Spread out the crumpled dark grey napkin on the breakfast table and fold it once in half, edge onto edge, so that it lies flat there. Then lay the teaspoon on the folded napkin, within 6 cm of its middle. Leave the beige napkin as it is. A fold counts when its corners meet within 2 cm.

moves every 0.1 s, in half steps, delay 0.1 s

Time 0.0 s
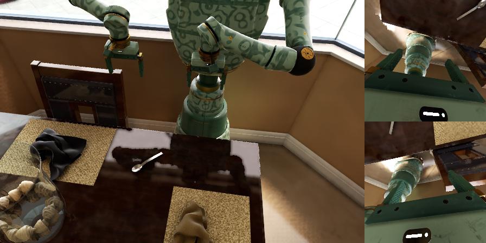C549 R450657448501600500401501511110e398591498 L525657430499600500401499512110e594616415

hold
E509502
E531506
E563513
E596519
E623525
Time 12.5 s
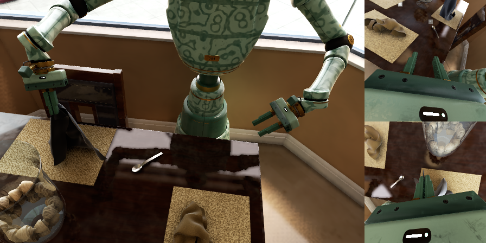C549 R405647387516586451404502473002e403605486 L569676393416551479476500597040e650634466

R547424507497466499500 L488530502499496504500
R555422507497468499500 L492522501499496504500
R561418507497468497500 L496514499
R566416507497470497500 L498508501
R570418506497470499500 L498504501500500500500
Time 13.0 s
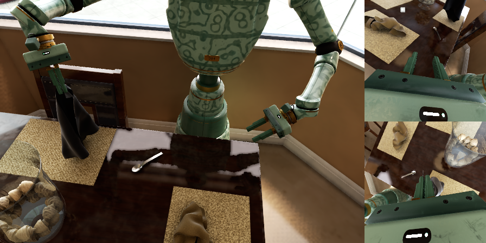C549 R419626389531584455416502445002e402600483 L566683393415547476473500596040e646638467

R573420505497472499500
R577424503499474498500
R582434504499476498500
R587446502497480499500
R594460502497482499500
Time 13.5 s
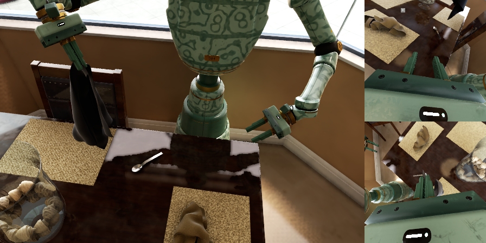C549 R440606391541583463432501427002e404596472 L566683393415547476473500596040e646638467

R597472501499484498500
R604482501499488498500e525506449
R608490500499492498500e529510448
R608496500499492498500e531510449
R608500500497492499500e538506445
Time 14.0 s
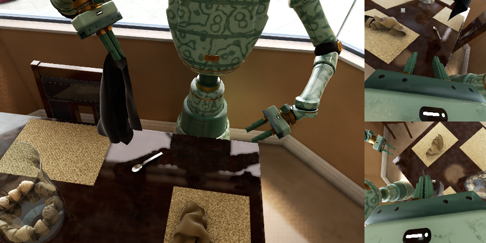C549 R468601391546583467440501420002e411597458 L566683393415547476473500596040e646638467

R606502500497492499500e543508445
R603504499499494498500e545508447
R595512500499494498500e547510450
R585520501e543516460
R573532503499496498500e540524469
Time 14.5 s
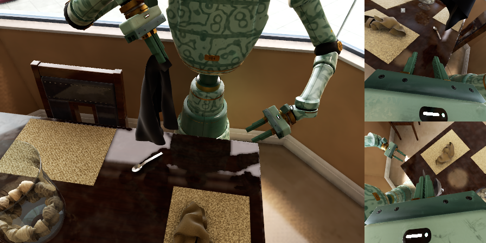C549 R496603391548582469446500416002e423599444 L566683393415547476473500596040e646638467

R562542502500496500500e537532479
R551552502
R543556502
R535556503
R527550504
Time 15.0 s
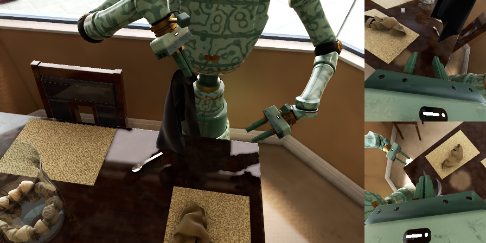C549 R511616391549582470447500415002e432609441 L566683393415547476473500596040e646638467

R522544503
R518538502
R511522502
hold
hold
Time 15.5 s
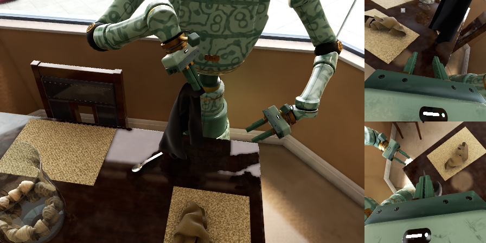C549 R516626392549582470447500415002e435615442 L566683393415547476473500596040e646638467

hold
hold
hold
hold
hold
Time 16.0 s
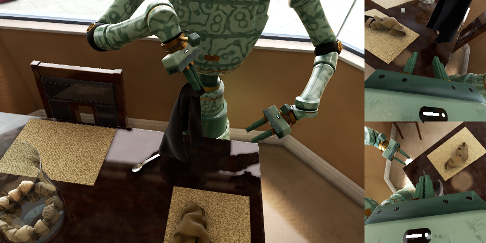C549 R516626392549582470447500415002e434615442 L566683393415547476473500596040e646638467

hold
hold
hold
hold
hold
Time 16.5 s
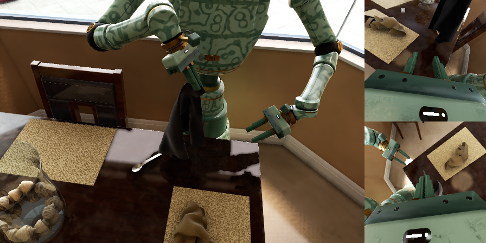C549 R516626392549582470447500415002e434615442 L566683393415547476473500596040e646638467

hold
hold
hold
hold
hold
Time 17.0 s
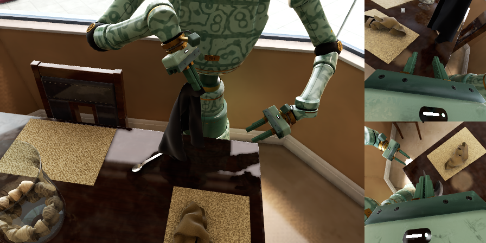C549 R516626392549582470447500415002e434615442 L566683393415547476473500596040e646638467

hold
hold
hold
hold
L462506494503508508496
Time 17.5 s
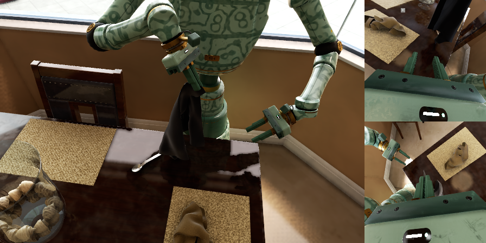C549 R516626392549582470447500415002e434615442 L566683393415547476473500596040e646638467

L423512486503516516492
L407512481504520518500
L409512482506520517496
L415512485505518515500
L420512489503516514500
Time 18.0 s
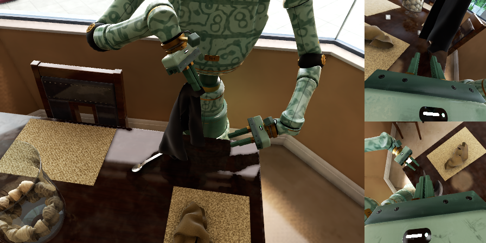C549 R516626391549582470447500415002e434615442 L543687388406534494491493599028e624647454

L427512491501512510500
L435512495503508508500
L446512497
L453512499
L456512500500500500500
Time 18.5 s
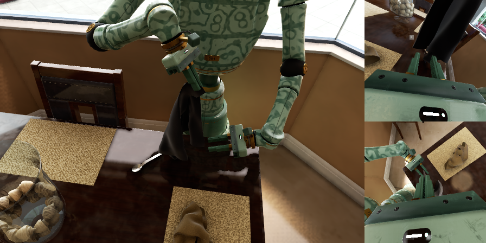C549 R516626391549582470447500415002e434615442 L526691387404527501498491600028e607648447

L460510499
L475506500
hold
hold
hold
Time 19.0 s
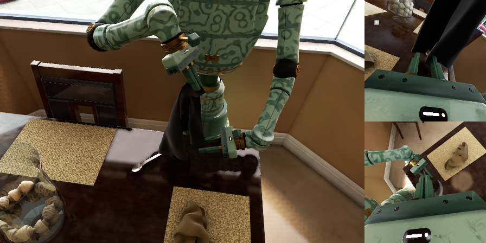C549 R516626392549582470447500415002e434615442 L520692387404527501499491600028e602648446

hold
hold
hold
hold
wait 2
L500500500500500500472
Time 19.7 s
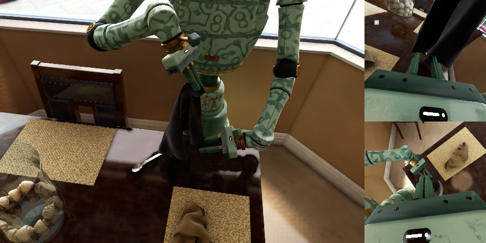C549 R516626392549582470447500415002e434615442 L520692387404527501498491600028e602648446

hold
hold
hold
L501498502
R489496499497500499500 L513472496499500492500
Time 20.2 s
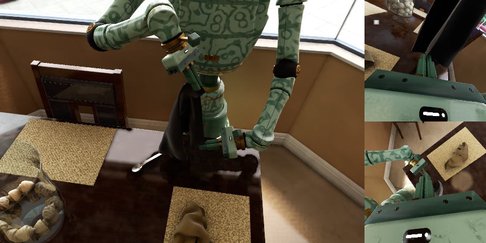C549 R516626392549582470447500415002e434615442 L520692387404527501498491600002e602648446

R475492496497500497500 L532438489498500482500
R468490494e482506517 L541418490498502475500e590466478
R466492493497500497500 L543412490500502475500
R468492492497502497500 L544412487500502475500
R465490491497502497500 L542412486500502475500
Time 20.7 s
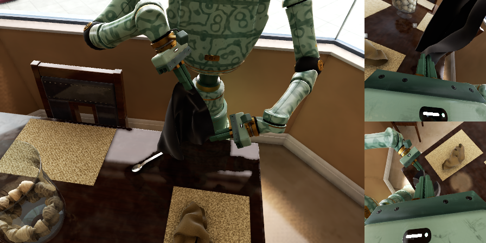C549 R508624390551580467446500416002e430616447 L530671384412548500496492600002e623638440

R466490493497502497500 L542412486500502475500
R468494494497502497500 L544412485500502475500
R468500494497502497500 L544410485499502473500
R468506492496502495500 L541410484499502471500
R468512492496502495500 L537408483497502467500
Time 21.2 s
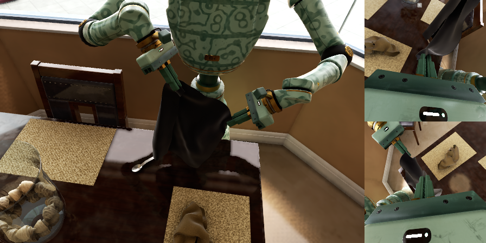C549 R498623387553576464445499417002e425616452 L542647380427568500495494600002e634620429

R468520494496502495500 L532406483499502465500
R470526493496502493500 L532408483499502465500
R470530493494502494500 L530410482499502465500
R477538493493504492500e500536536 L520420483499502466500
R481548494493504492500e507544540 L509432484500500468500
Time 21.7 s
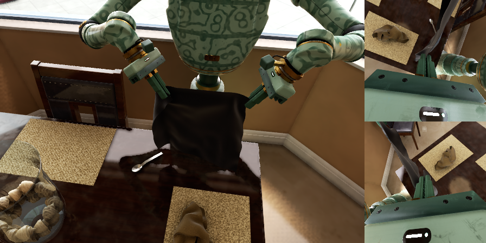C549 R491631385557571459443499418002e422623461 L549623376452588500495497600002e631596417

R489564493492504490500 L497454484499500471500
R497580492490506489500 L482474485498500475500
R502592493488506489500 L472488486497500480500
R504596492488506489500 L468492486497500480500
R508594493490506491500 L470496487499500484500
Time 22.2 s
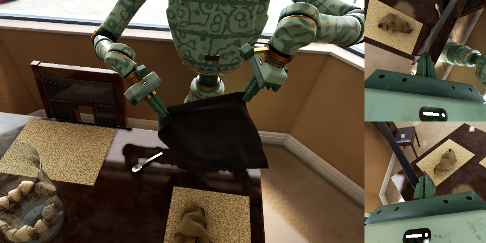C549 R492651382564558450438499421002e429638474 L543618373474596500495499600002e617584410

R515592493490506491500e548548536 L476500491499498490500
R521586493491504492500e552544529 L485502492498498494500
R525580492492504494500 L490502495
R527576493494504494500 L492500496498500501500
R529576492494504494538 L494500496
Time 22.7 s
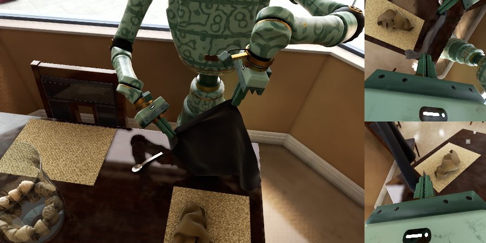C549 R499671378568545442435501424002e443649480 L537622372480598500495499600002e609583408

R518558498496504499500 L499496496
R506532504
R503504501
hold
R481494525 L498500501
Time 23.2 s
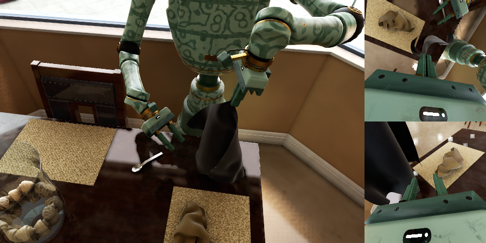C549 R501679378567544440433499425040e447651481 L537621371479598499494500600002e609583408

R455488560 L498500501
R440488579
R437488582499498498500e449480581
R456490557
R484494522
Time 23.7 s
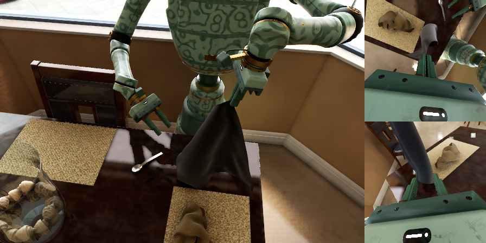C549 R487676396567544440434499425040e435647499 L537621372479598499495500600002e609584408

hold
hold
R501500502
hold
hold
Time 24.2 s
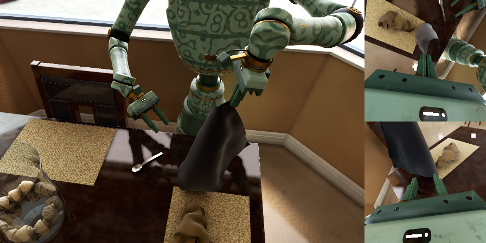C549 R487676396567543440434500425040e435647499 L537621371479598499495500600002e609584408

R499500503 L501498502
hold
L499498503
hold
hold
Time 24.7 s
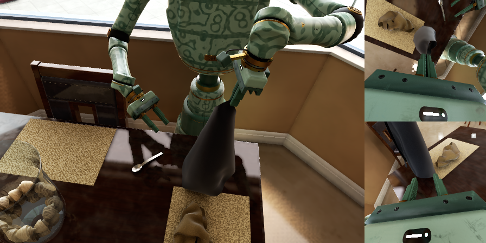C549 R487676396567543440434500425040e434647500 L537621372479598499495500600002e609583408

hold
hold
hold
hold
hold
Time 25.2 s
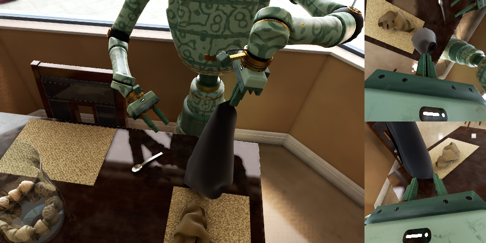C549 R487676396567543440434500425040e434647500 L537621372479598499495500600002e609583408

hold
hold
hold
hold
hold
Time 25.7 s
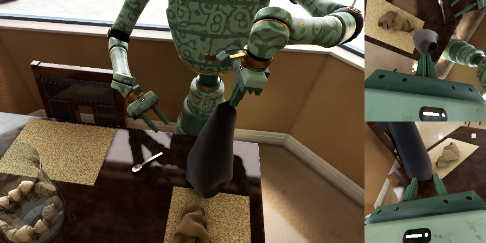C549 R487676396567543440434500425040e434647500 L537621372479598499495500600002e609583408

hold
hold
hold
hold
hold
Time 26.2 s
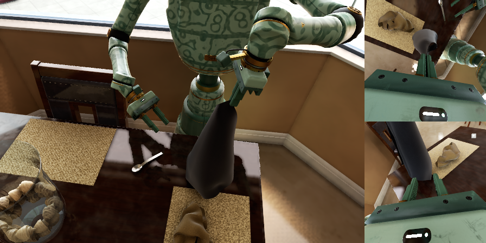C549 R487676396567543440434500425040e434647500 L537621372479598499495500600002e609583408

hold
hold
hold
hold
hold
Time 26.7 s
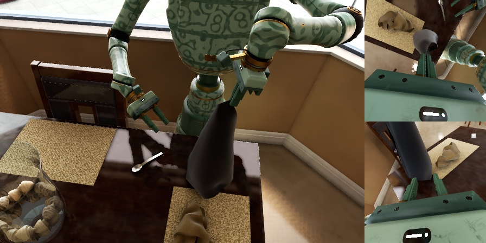C549 R487676396567543440434500425040e434647500 L537621372479598499495500600002e609583408

hold
hold
hold
hold
hold
R503492503500502500500 L501494502499492498500
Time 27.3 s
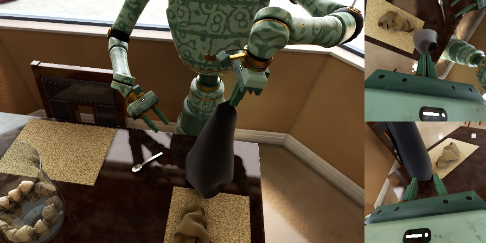C549 R487676396567543440434500425040e434647500 L537621372479598499495500600002e609583408

R506486506497504499497 L501490504501482497500
R509482508497506497500 L499488504503478497500
R511480507497506497500 L499486504504476494500
R513478506497508497500 L499484504504472494500
R513474506495508497500 L497484505504468494500
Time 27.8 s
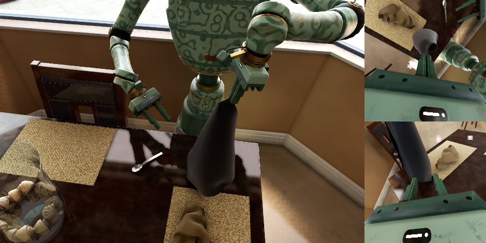C549 R489672398565541436430500428040e436648503 L537618372483599498476498597002e608578408

R517472507495508497496 L498486507504466494500
R521472506497510497500 L498488507506466494500
R523472505496510495500 L499490504506466494500
R525474504494510496500 L499492504504466494500
R527474504495510497500 L498494507504466494500
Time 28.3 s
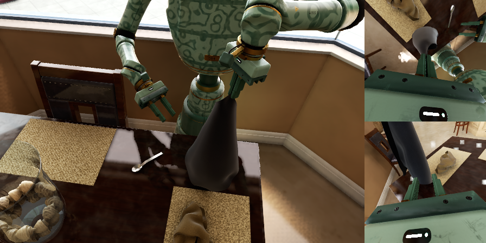C549 R494665399561536429424499435033e442651508 L536615374489599499446495584002e605571408

R528474503497510497500 L498496507504466494500
R528472501494510496500 L499498504506466494500
R528474501494508496500 L499498504506466494500
R528474501497508497500 L498500507504466494500
R528474501497510497500e563516510 L498500507504466494500
